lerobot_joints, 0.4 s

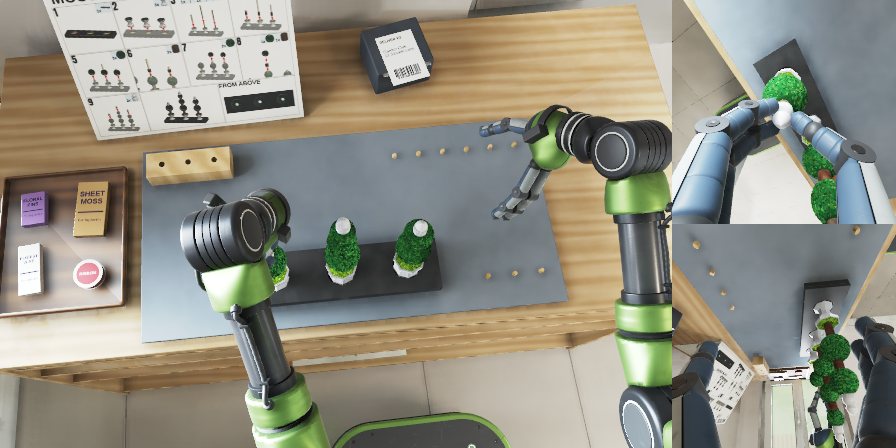R joints -1 11 101 23 -69 -167, 594 -101 206, 0 50 -86, -100 1 0, 126, tips 0 -74 145, 12 73 146, -12 73 147. L joints 12 4 116 25 -92 139, 504 275 205, -4 6 -100, 82 -57 -6, 9, tips 0 14 145, 12 -13 147, -12 -11 146. Torso joints 706. Camera 230 193 1082, 33 -3 -94, -11 -99 -1
{"right_j1.pos": -1.0, "right_j2.pos": 11.1, "right_j3.pos": 100.8, "right_j4.pos": 23.5, "right_j5.pos": -69.0, "right_j6.pos": -167.3, "right_grip.pos": 100, "right_thumb_x.pos": 0.0, "right_thumb_y.pos": -73.9, "right_thumb_z.pos": 145.4, "right_index_x.pos": 11.5, "right_index_y.pos": 73.0, "right_index_z.pos": 146.3, "right_middle_x.pos": -11.5, "right_middle_y.pos": 72.5, "right_middle_z.pos": 146.5, "left_j1.pos": 12.3, "left_j2.pos": 4.0, "left_j3.pos": 115.6, "left_j4.pos": 25.1, "left_j5.pos": -91.9, "left_j6.pos": 139.1, "left_grip.pos": 7, "left_thumb_x.pos": 0.0, "left_thumb_y.pos": 14.0, "left_thumb_z.pos": 145.1, "left_index_x.pos": 11.5, "left_index_y.pos": -13.2, "left_index_z.pos": 147.4, "left_middle_x.pos": -11.5, "left_middle_y.pos": -10.9, "left_middle_z.pos": 146.2, "t1.pos": 706.4}

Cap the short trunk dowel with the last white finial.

{"right_j1.pos": -1.0, "right_j2.pos": 11.1, "right_j3.pos": 100.8, "right_j4.pos": 23.5, "right_j5.pos": -69.0, "right_j6.pos": -167.3, "right_grip.pos": 100, "right_thumb_x.pos": 0.0, "right_thumb_y.pos": -73.0, "right_thumb_z.pos": 145.6, "right_index_x.pos": 11.5, "right_index_y.pos": 72.9, "right_index_z.pos": 146.4, "right_middle_x.pos": -11.5, "right_middle_y.pos": 72.9, "right_middle_z.pos": 146.4, "left_j1.pos": 12.4, "left_j2.pos": 3.5, "left_j3.pos": 114.8, "left_j4.pos": 25.1, "left_j5.pos": -90.7, "left_j6.pos": 138.4, "left_grip.pos": 0, "left_thumb_x.pos": 0.0, "left_thumb_y.pos": 6.5, "left_thumb_z.pos": 142.4, "left_index_x.pos": 11.5, "left_index_y.pos": -4.6, "left_index_z.pos": 144.3, "left_middle_x.pos": -11.5, "left_middle_y.pos": -7.9, "left_middle_z.pos": 145.0, "t1.pos": 706.4}
